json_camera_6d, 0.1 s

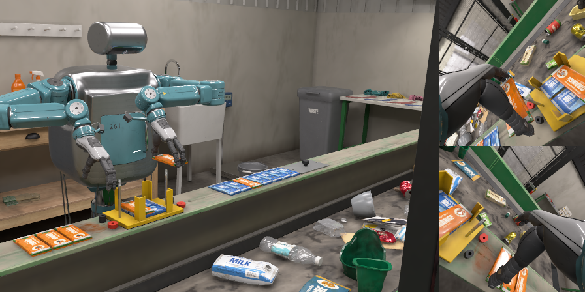R -359 109 1440, -8 98 16, 71 17 -69, 96, tips 15 -26 115, 21 120 115, 4 120 117. L -173 48 1614, 4 96 27, -70 -17 69, 96, tips 16 20 119, 21 -111 121, 4 -110 123. Base. Camera 593, 3 -97 -23
{"right": {"position": [-0.359, 0.109, 1.440], "rotation": [0.701, -0.056, 0.711, 0.708, 0.169, -0.685], "gripper": 0.096, "thumb": [0.015, -0.026, 0.115], "index": [0.021, 0.120, 0.115], "middle": [0.004, 0.120, 0.117]}, "left": {"position": [-0.173, 0.048, 1.614], "rotation": [-0.709, 0.219, -0.671, -0.704, -0.166, 0.690], "gripper": 0.096, "thumb": [0.016, 0.020, 0.119], "index": [0.021, -0.111, 0.121], "middle": [0.004, -0.110, 0.123]}, "base": [0.000, 0.000, 0.000]}

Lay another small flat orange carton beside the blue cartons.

{"right": {"position": [-0.319, 0.105, 1.480], "rotation": [0.699, -0.054, 0.713, 0.710, 0.170, -0.683], "gripper": 0.096, "thumb": [0.015, -0.027, 0.115], "index": [0.021, 0.120, 0.115], "middle": [0.004, 0.120, 0.116]}, "left": {"position": [-0.131, 0.056, 1.660], "rotation": [-0.707, 0.224, -0.671, -0.706, -0.171, 0.687], "gripper": 0.096, "thumb": [0.015, 0.017, 0.120], "index": [0.021, -0.105, 0.124], "middle": [0.004, -0.108, 0.123]}, "base": [0.000, 0.000, 0.000]}
